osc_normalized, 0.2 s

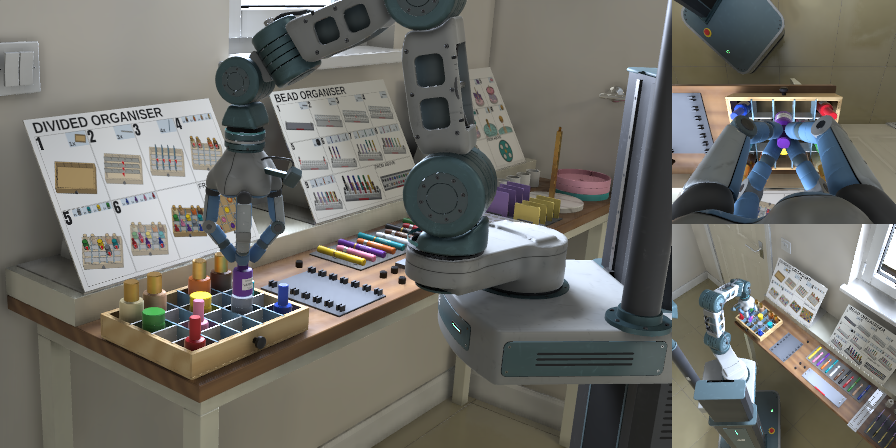R 479 -49 162, 0 0 -100, 100 -1 0, 11, tips 0 -16 157, 16 0 157, 0 15 157, -15 0 157. Base. Camera 512 1222 589, -13 -95 -29, -99 12 5

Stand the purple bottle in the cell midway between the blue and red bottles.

[0.000, 0.000, -0.098, 0.000, 0.000, 0.000, 1.00, 0.000, 0.000, 0.000, 0.000, 0.000, 0.000, 0.000, 0.000, 0.000, 0.000, 0.000, 0.000, 0.000, 0.000, 0.000]
